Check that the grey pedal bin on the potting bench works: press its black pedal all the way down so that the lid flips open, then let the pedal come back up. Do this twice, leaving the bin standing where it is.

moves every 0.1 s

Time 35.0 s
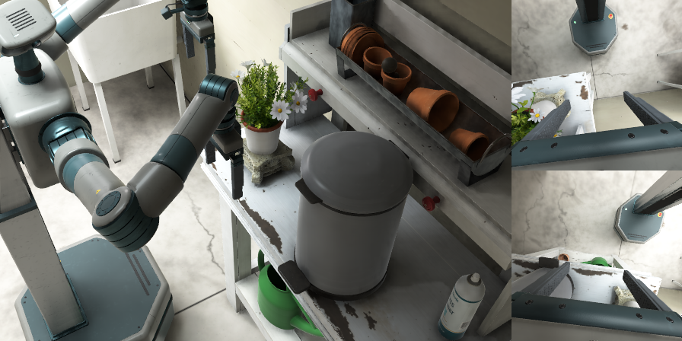C546 R477762490500600500449500586128e434714419 L455760603500600500449500586128e401712667

R498499500500500500460 L498499500
R502502493501500497460
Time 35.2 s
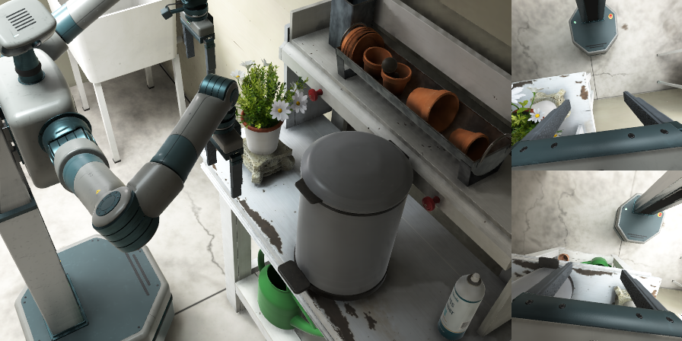C546 R477762490500600500449500586117e434714419 L455760603500600500449500586128e401712666

R507508482502500493460
R509510478502500492460
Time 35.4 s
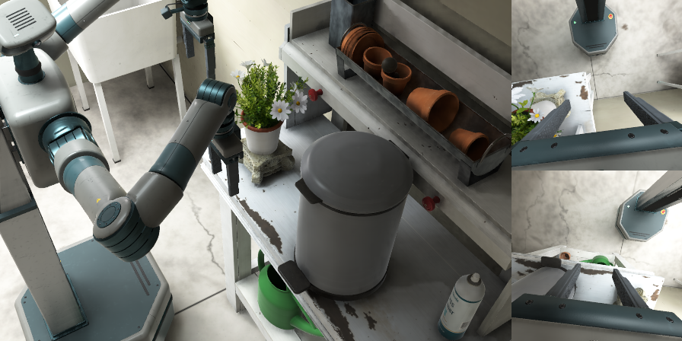C546 R478764487504600501449501586062e434719417 L455760603500600500449500586128e401712666

R508509483501500494460 L499499500
R505505490500500496460
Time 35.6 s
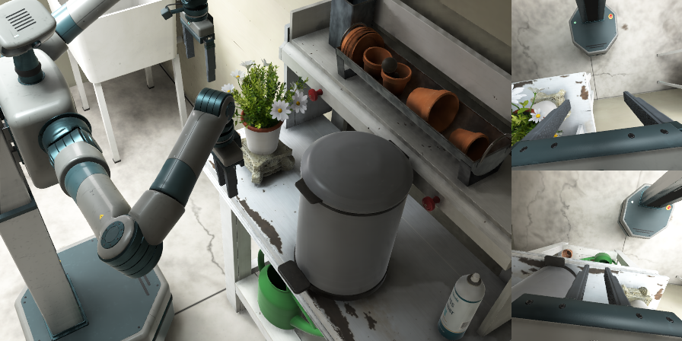C546 R480765484508600503450502586022e435728414 L455760602500600500449500586128e401712666

R502503495500500497464
R501501496
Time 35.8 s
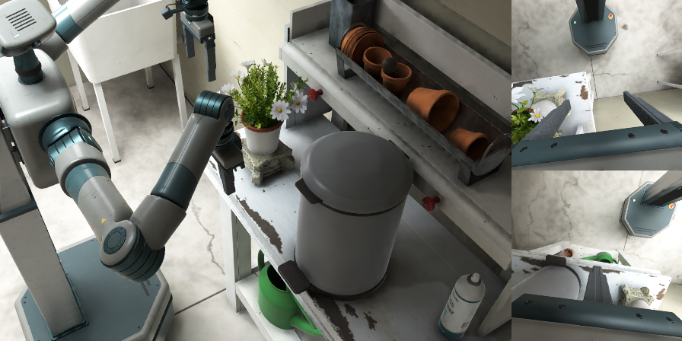C546 R480766483509600503450502586000e435731414 L455760603500600500449500586128e401712667

R501502495500500498500
R502502493500500498500
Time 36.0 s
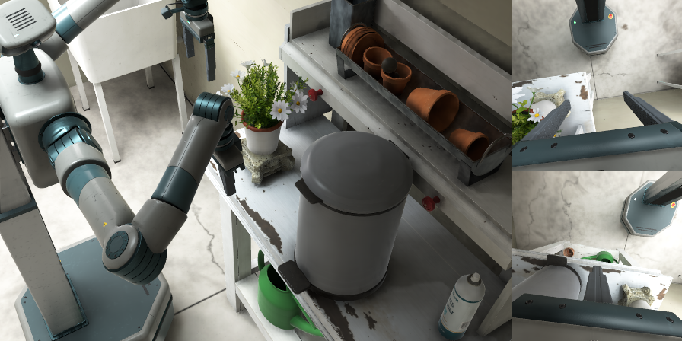C546 R481766482510599503450503586000e436734413 L455760603500600500449500586128e401712667

R502502494500500498500
R502502495500500498500
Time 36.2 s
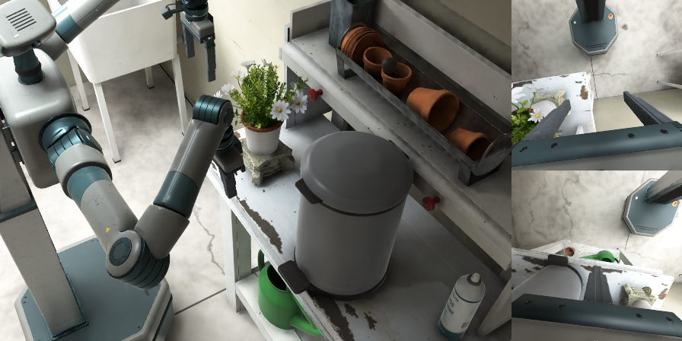C546 R482767481512599503450503586000e437738413 L455760603499600500449500586128e401712666

R501502496500500498500
R501502496500500498500
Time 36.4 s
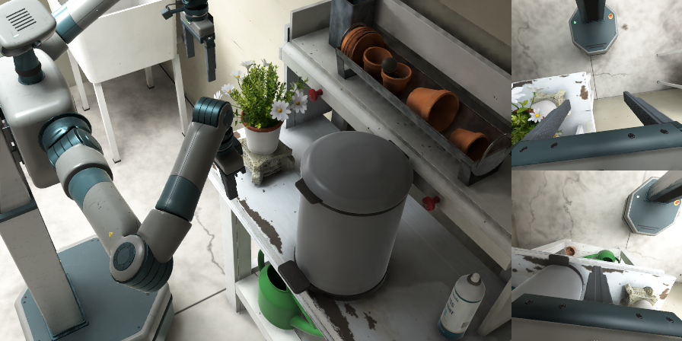C546 R482767481513599503450503586000e438741413 L455760603500600500449500586128e401712666

R502501496500500498500e505516501
R502501495500500498500e498507497
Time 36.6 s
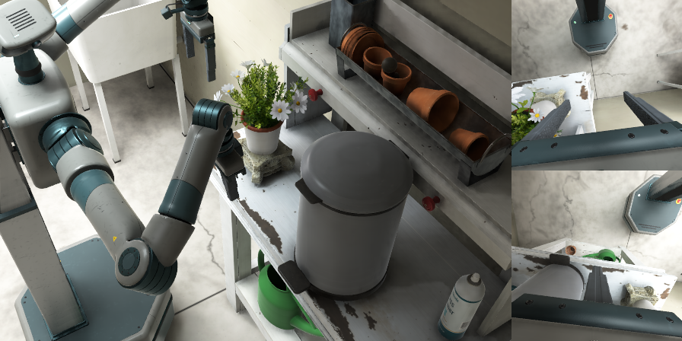C546 R483768480514599504450504586000e440746414 L455761603500600500449500586128e401713666

R501502494500500498500e493500495
R501502494500500497500e492501495
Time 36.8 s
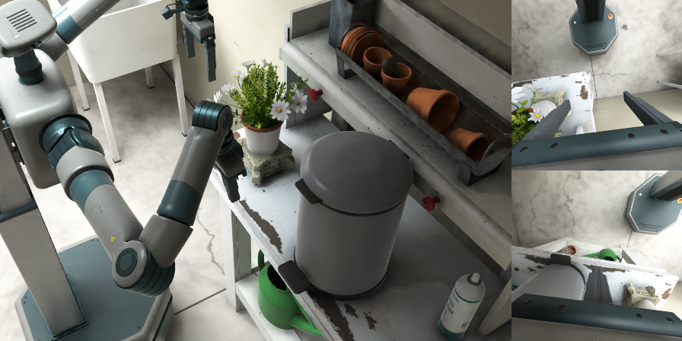C546 R483768479515599504450504586000e439745413 L455760603499600500449500586128e401713666

R501503494e492503494
R501503495501500498500e492503494
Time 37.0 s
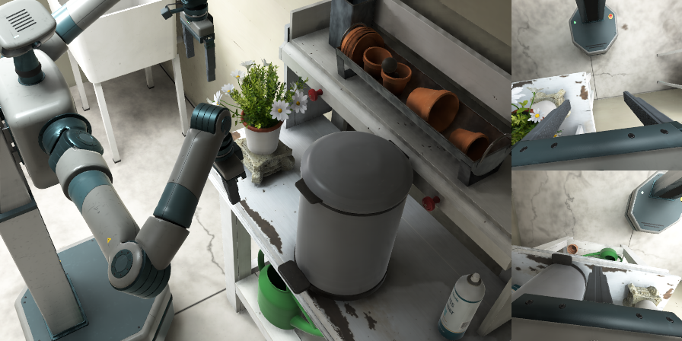C546 R484769478516599504450505586000e437745412 L455760603500600500449500586128e401713666

R502502495501500498500
R502502496
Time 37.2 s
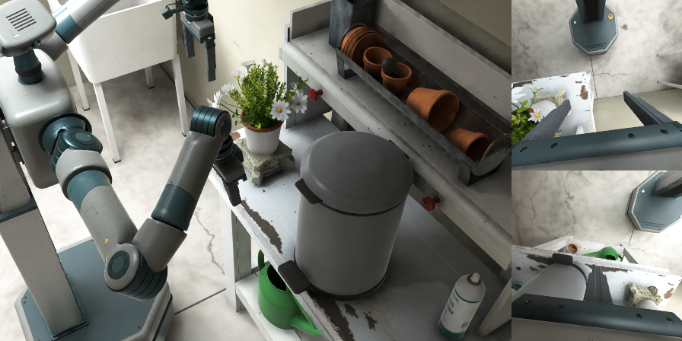C546 R484769477517598505450505586000e435745411 L455760603499600500449500586128e401712666

R501502496500500498500
R502503494500500497500
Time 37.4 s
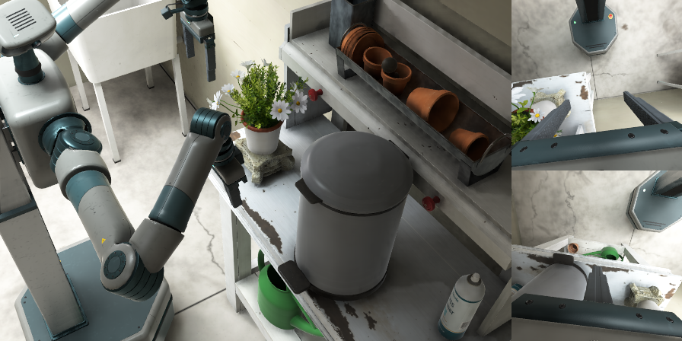C546 R485770477518598505450505586000e434745410 L455760603500600500449500586128e401712666

R510510484502500493500
R520518471503500488500e441476479
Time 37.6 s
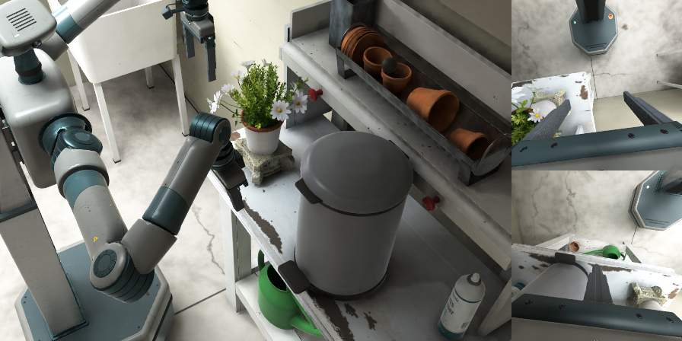C546 R487772474522597506450506586000e429742408 L455761603499600500449500586128e401713667

R528525461504500483500e430478478
R534530456505500480500e432487481
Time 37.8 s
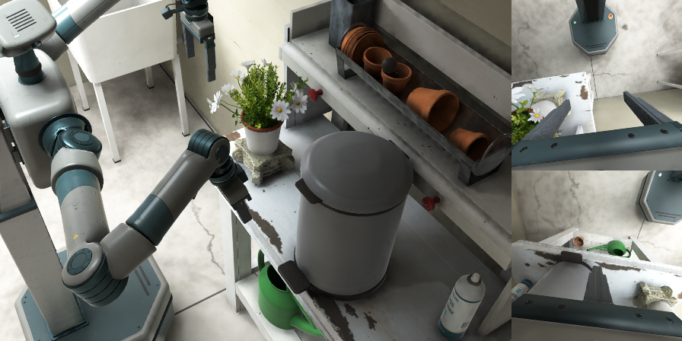C546 R492777467531595508451509587000e418738404 L455760603500600500449500586128e401713666

R539534456506500478500e441496486
R542538459506500478500
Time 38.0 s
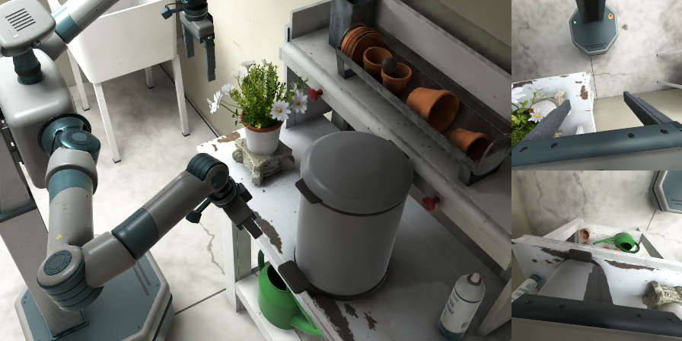C546 R499783460542590512452511587000e407736401 L455760603500600500449500586128e401712667

R542539466505500479500
R541538473504500480500
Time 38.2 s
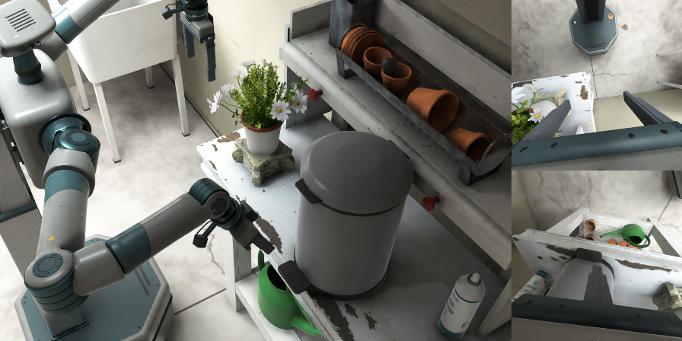C546 R507790455552584515453514587000e401738400 L455760603500600500449500586128e401713666

R536533481503500482500
R529527487503500485500
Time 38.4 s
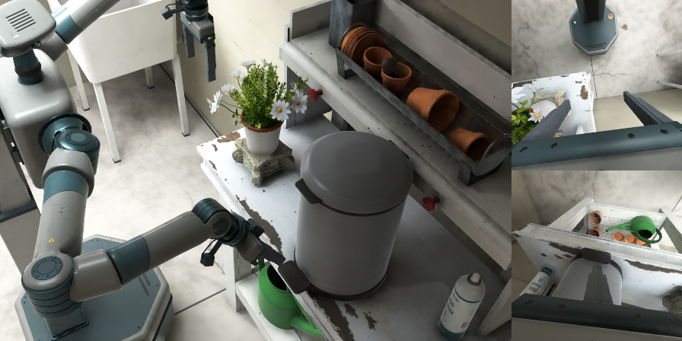C546 R512795452558580516454516588000e399739399 L455760603499600500449500586128e401713666

R519517493502500490500
R510509497
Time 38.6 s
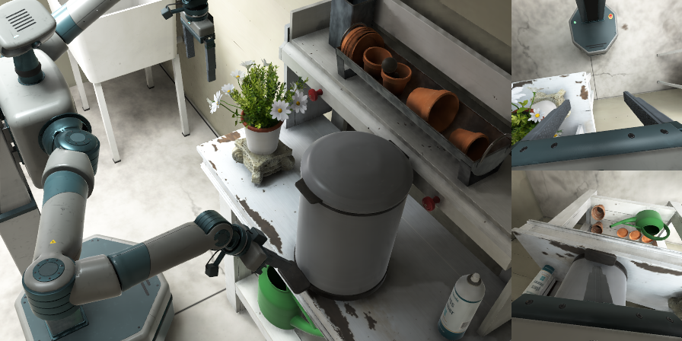C546 R516799450564575517455518588000e398740399 L455760603500600500449500586128e401713666

hold
hold
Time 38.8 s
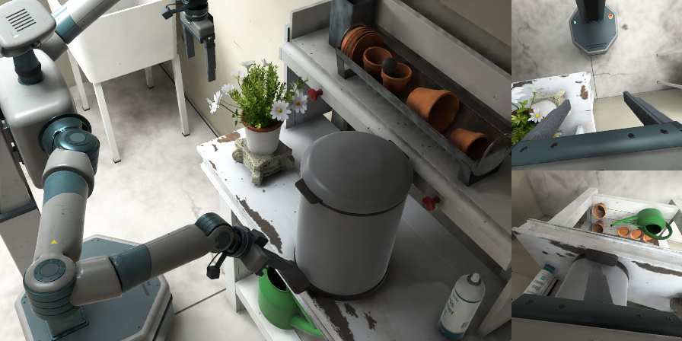C546 R517799450564575517456518588000e398741399 L455760603500600500449500586128e401713666

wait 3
R499498500
R498497501
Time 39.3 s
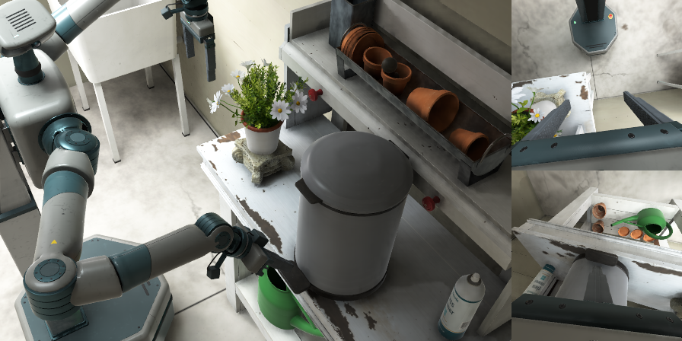C546 R517799450565574517456518588000e398741399 L455760603500600500449500586128e401713666

hold
hold
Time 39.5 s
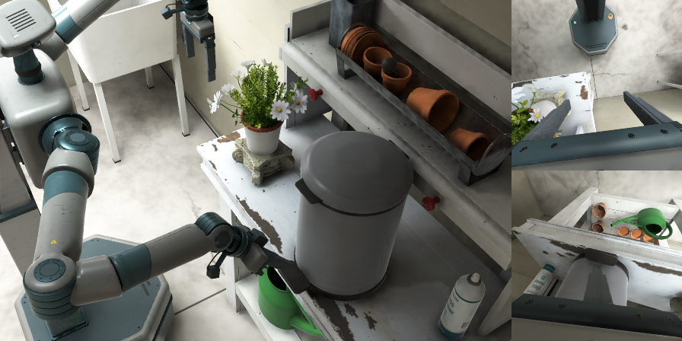C546 R517799451565574517456518588000e398741399 L455760603500600500449500586128e401713666

hold
R500500501
R505506504
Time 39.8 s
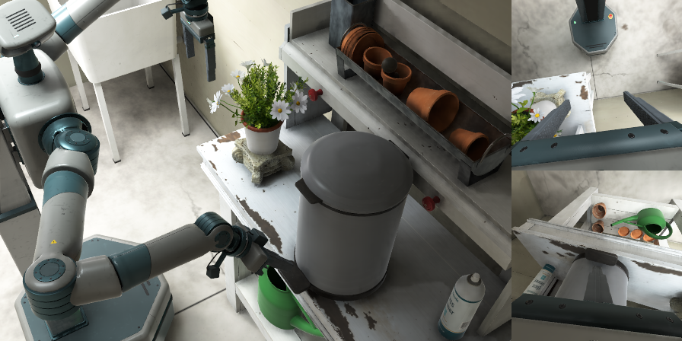C546 R517799451565574517456518588000e398741399 L455760603500600500449500586128e401713666

R509513507
R509520507
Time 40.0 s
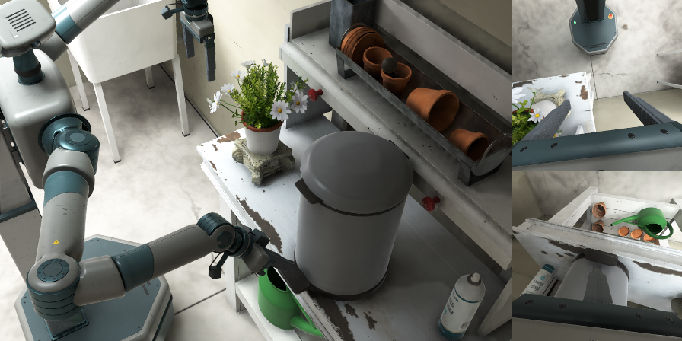C546 R518801451565574517456518588000e401741399 L455760603500600500449500586128e401713666

R505523505e512508501
R501523502
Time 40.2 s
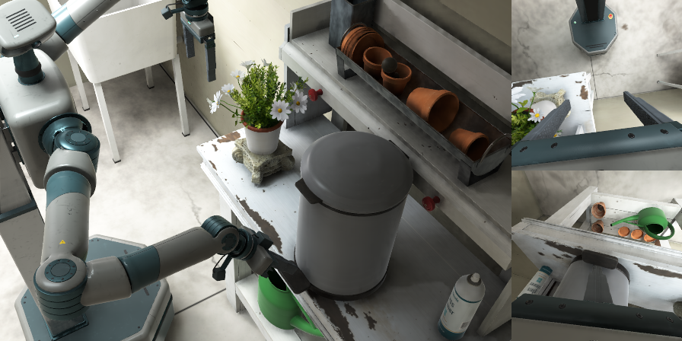C546 R520805452564575517456518588000e403742400 L455761603499600500449500586128e401713666

R499521501
R499520500
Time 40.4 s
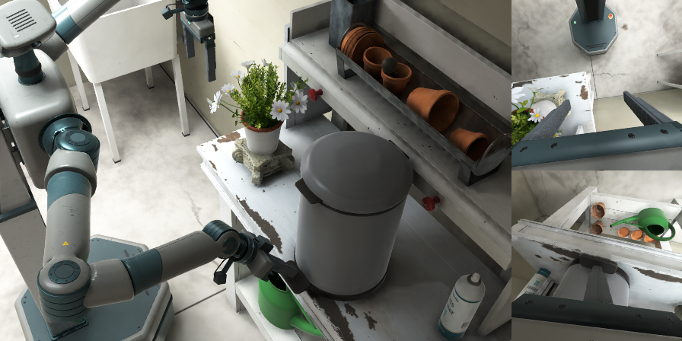C546 R520809453565574517456518588000e403743400 L455760603500600500449500586128e401713666

R499519500
R499524500
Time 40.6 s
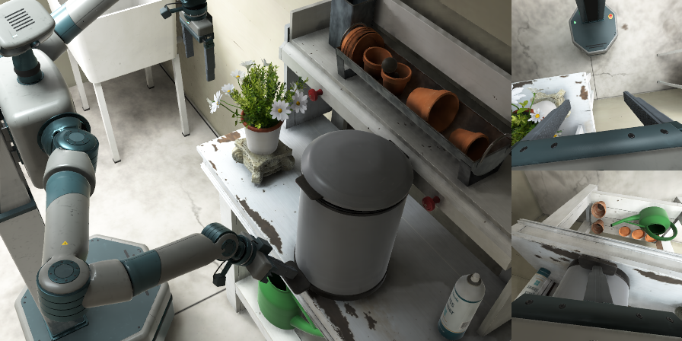C546 R520810453566573517456519588000e404743400 L454760603500600500449500586128e401713666

R499528500500500502500
R499527500
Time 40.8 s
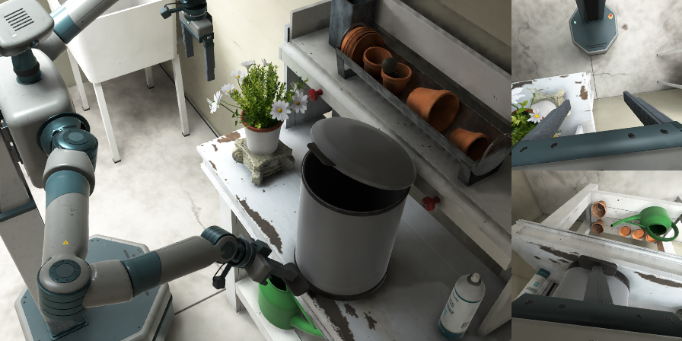C546 R520813453567573517456519588000e404744400 L454760603500600500449500586128e402713666

R499524500
R498518499
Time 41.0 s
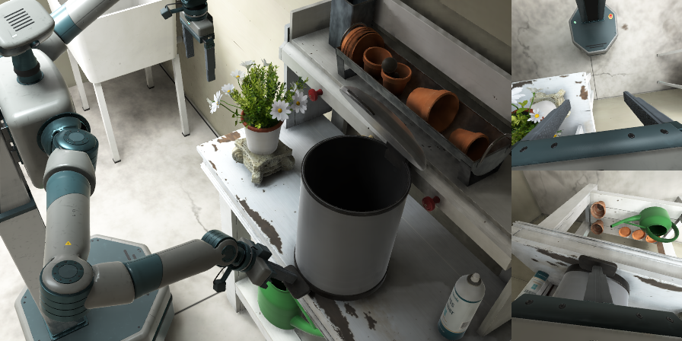C546 R520816453566573518456518588000e405744400 L455760603500600500449500586128e402713666

hold
R498509500
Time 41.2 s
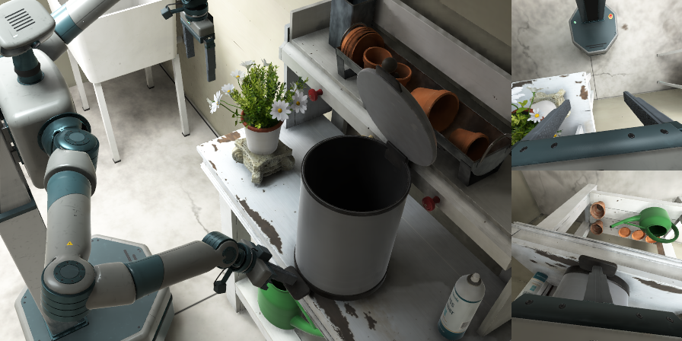C546 R520816453566573518456518588000e405744400 L455760603500600500449500586128e402713666

hold
hold
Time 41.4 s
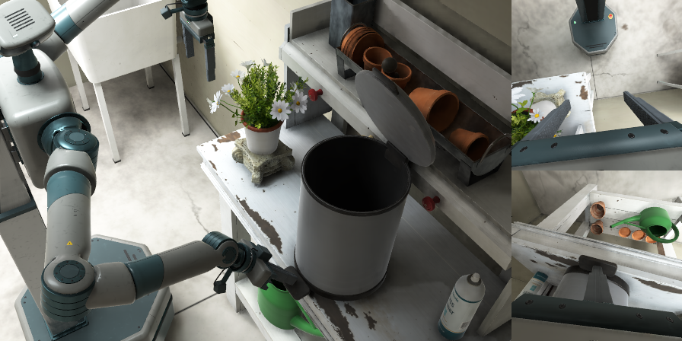C546 R520816453566573518456518588000e405744400 L455760603500600500449500586128e402713666

hold
R498502500
R498494499
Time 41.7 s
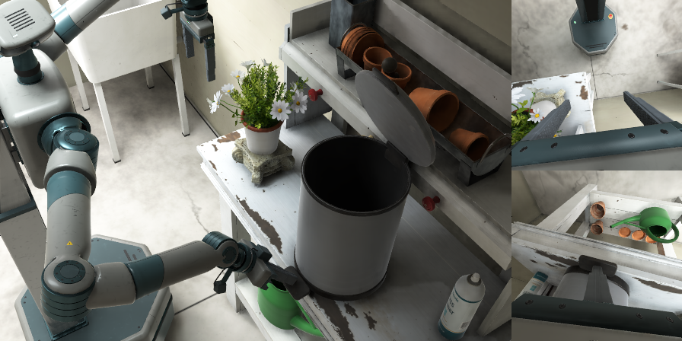C546 R520816453566573518456518588000e405744400 L455760603500600500449500586128e402713666

R498488500
R498482500e498500499
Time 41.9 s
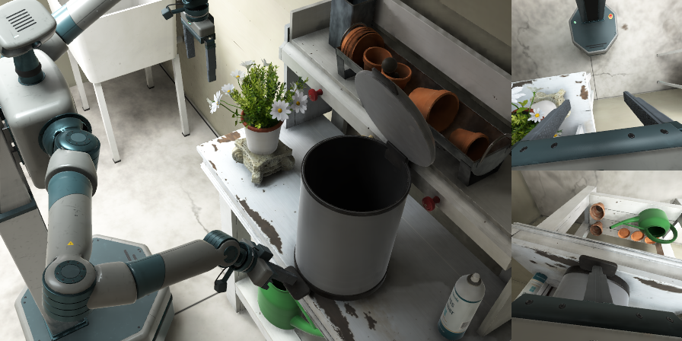C546 R520816452565574518456518588000e405743400 L455761603499600500449500586128e402713666

R498480501
R498482501
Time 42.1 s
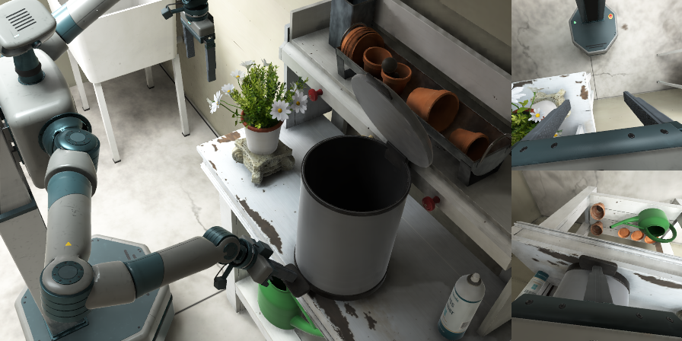C546 R520812452565574517456518588000e404744400 L455760603500600500449500586128e401712667

R499486500
R499488500
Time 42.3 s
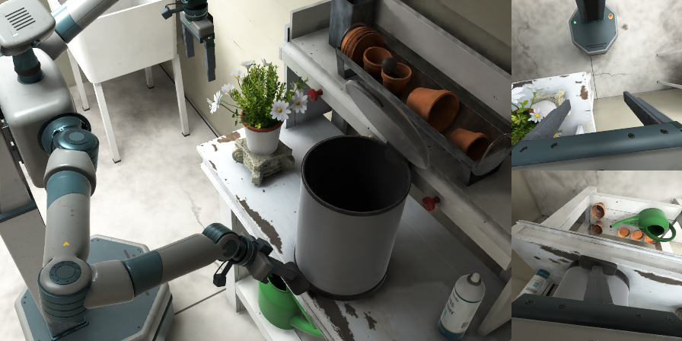C546 R520810452565574517456518588000e403743400 L455760603500600500449500586128e401712667

R499490500
R499491500
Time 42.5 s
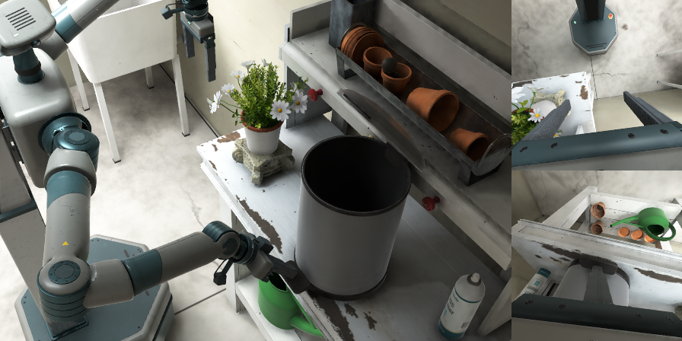C546 R520808452565574517456518588000e403743400 L455760603499600500449500586128e401712667

R498492501
R499493501
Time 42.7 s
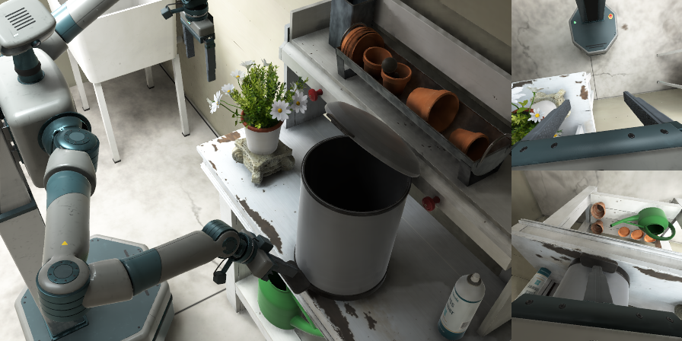C546 R520807452565574517456518588000e403743400 L455760603499600500449500586128e401712667

hold
hold
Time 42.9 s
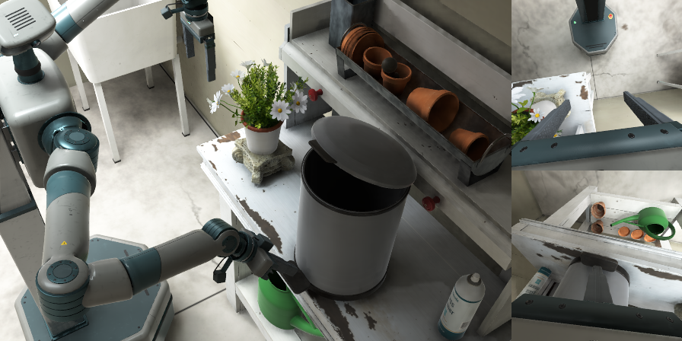C546 R520806452565574517456518588000e403743400 L455760603500600500449500586128e401712667

R499498500
hold
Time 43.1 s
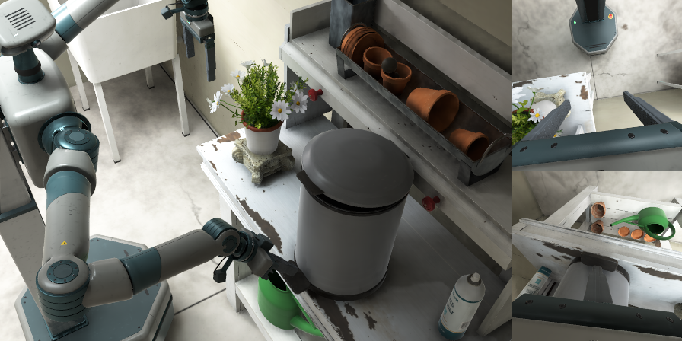C546 R520806452565574517456518588000e403743400 L455760603500600500449500586128e401712667

hold
hold
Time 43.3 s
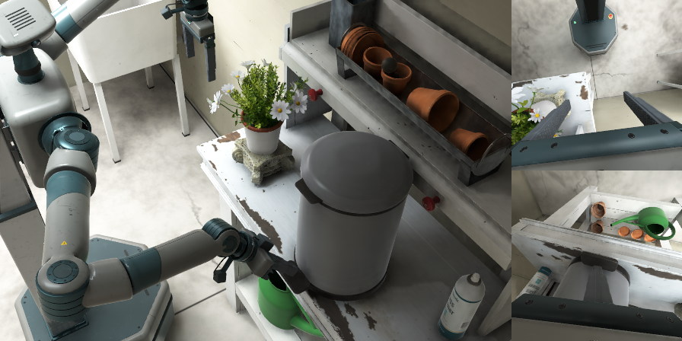C546 R520806452565574517456518588000e403743400 L455760603500600500449500586128e401712667

R499504501
R498510501
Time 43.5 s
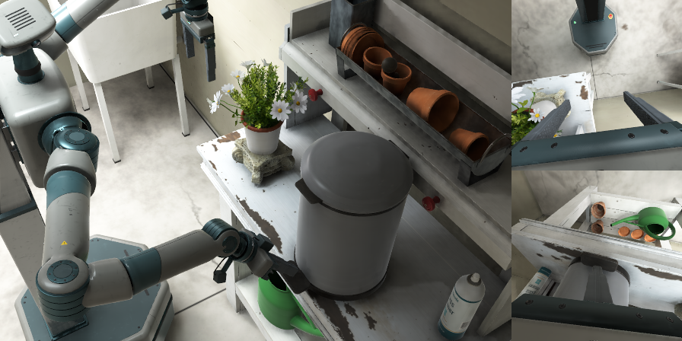C546 R520807452565574517456518588000e403743400 L455760603500600500449500586128e401712667

R498515501
R498516501
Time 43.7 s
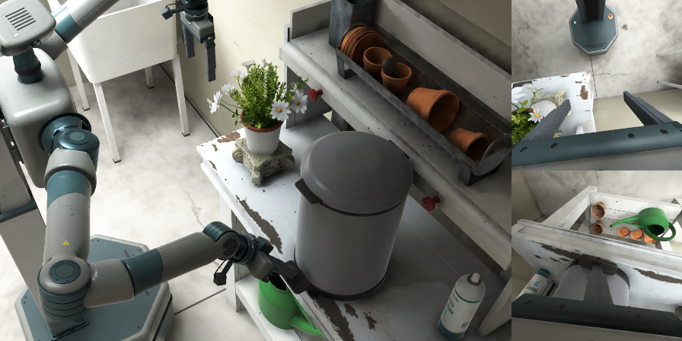C546 R520809452565574517456518588000e403743400 L455760603500600500449500586128e401712667

R498516501
R499521500
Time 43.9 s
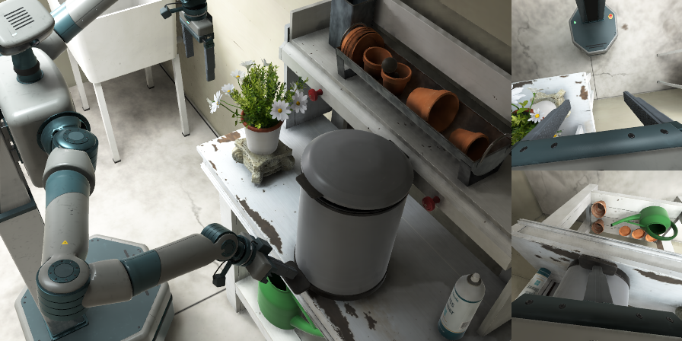C546 R520810452566573517456519588000e403743400 L454760603500600500449500586128e402712667

R499525500
R499526500
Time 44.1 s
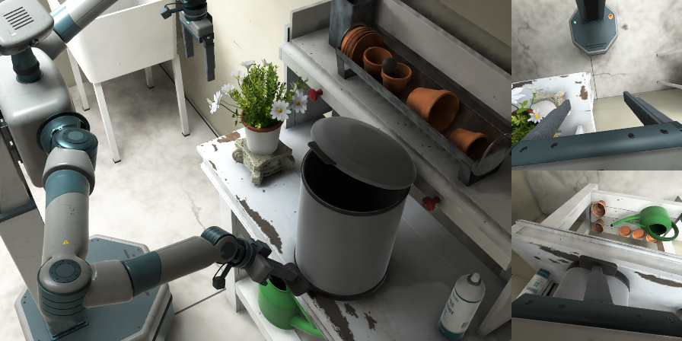C546 R520813452567573518457519588000e404743400 L455760603500600500449500586128e402712666

R499524500
R499521500
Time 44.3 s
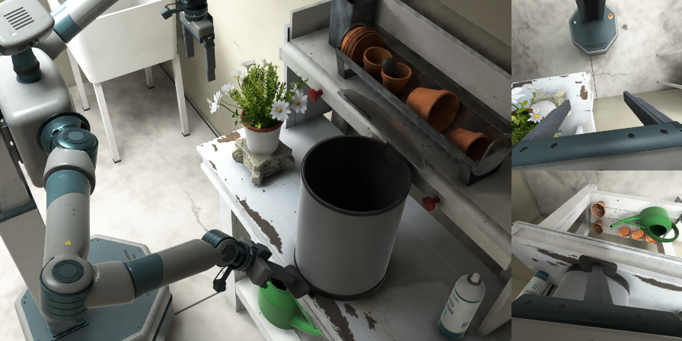C546 R520815453566573518456518588000e404743400 L455760603500600500449500586128e402712666

R499516500
hold
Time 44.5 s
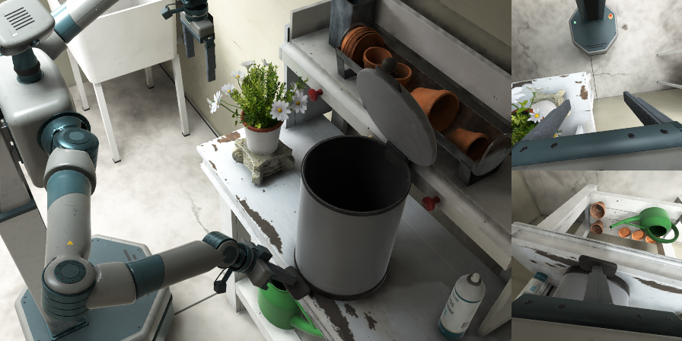C546 R520816453566573518456518588000e405744400 L455760603500600500449500586128e402712666

hold
hold
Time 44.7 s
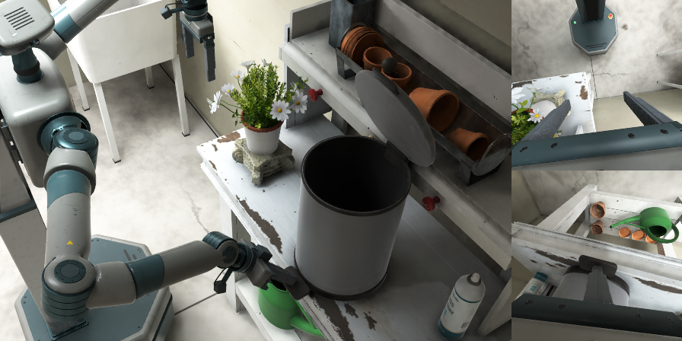C546 R520816453566573518456518588000e405744400 L455760603500600500449500586128e402712666

hold
R499503500e502504500
R498496500
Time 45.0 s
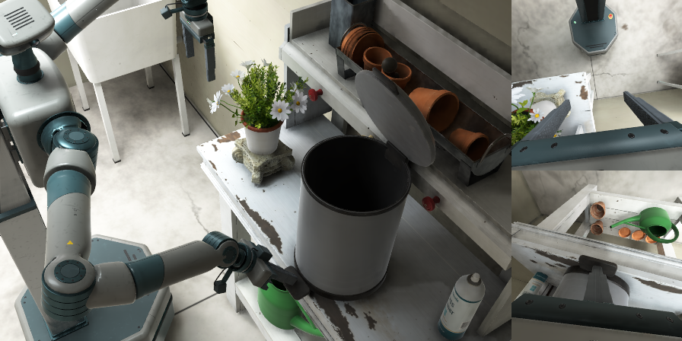C546 R520816453566573518456518588000e405744400 L455760603500600500449500586128e402712666

R498490500
R498484500
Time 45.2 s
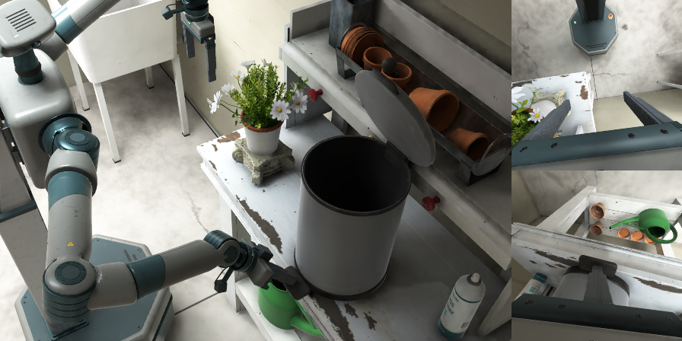C546 R520816452565574518456518588000e405744400 L455761603499600500449500586128e402713666

R498480500
R498480500
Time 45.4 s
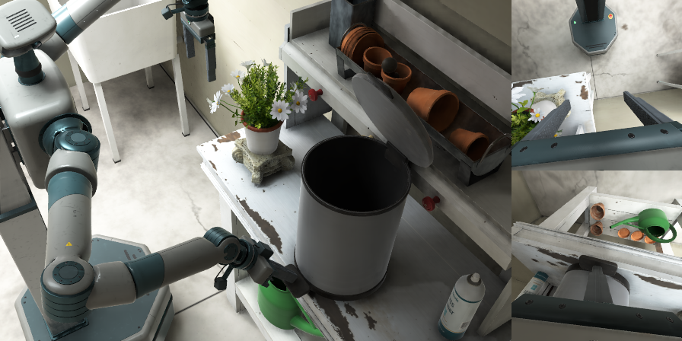C546 R520813452565574517456518588000e404743400 L455760603499600500449500586128e401713666

R499482501
R498482500
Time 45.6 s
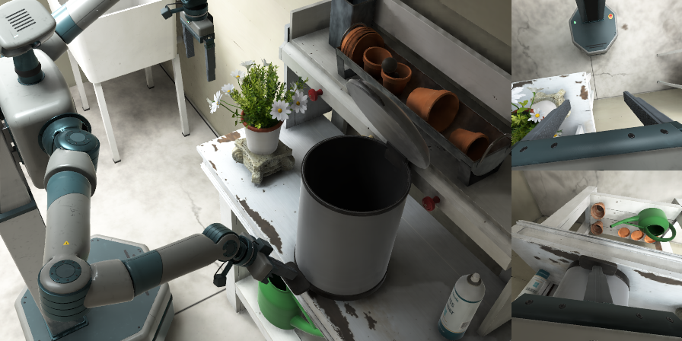C546 R520810452565574517456518588000e404743400 L455760603500600500449500586128e401713666

R493478499
R486473497
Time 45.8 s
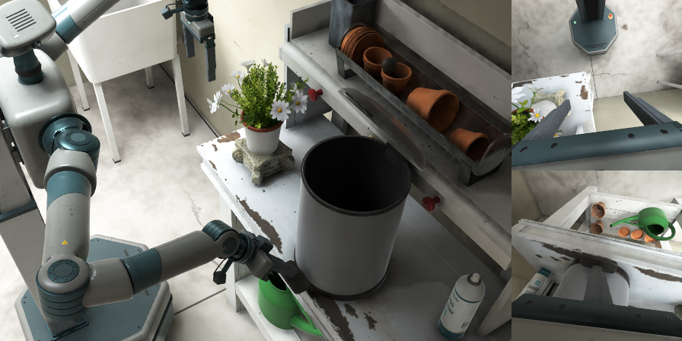C546 R520808452565574517456518588000e402742400 L455760603500600500449500586128e401713666

R473469494e472494497
R462467491500500500540e460492496
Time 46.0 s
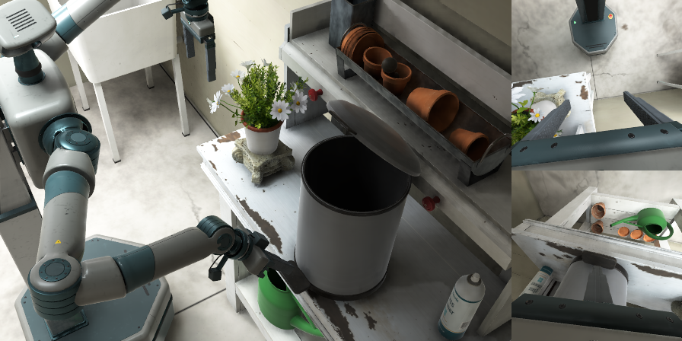C546 R516802451565574517456518588000e398741399 L455760603499600500449500586128e401713666

R464473492500500500540
R472482494500500500540
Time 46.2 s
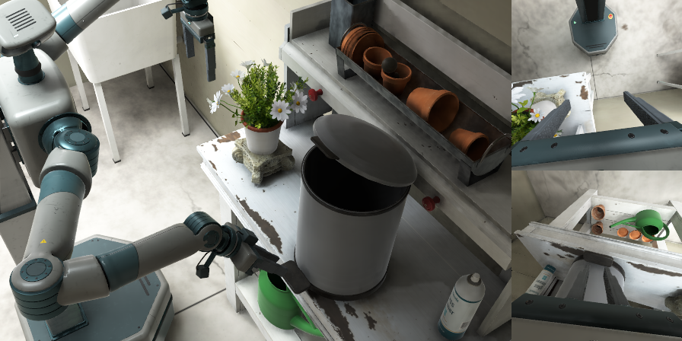C546 R510797449565574517456518588040e391739398 L455760603500600500449500586128e401712667

R481489496500500500524
R484492496
